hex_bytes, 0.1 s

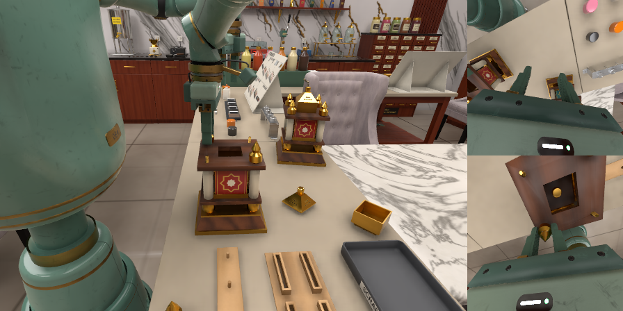R -53 213 525, -1 100 0, -4 0 -100, 25. L -13 135 770, 0 100 0, 52 0 86, 54. Base. Camera 386, 1 44 90, 100 -2 0

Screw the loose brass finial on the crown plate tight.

7FB803800800800823FFF800800800800800800834800800800
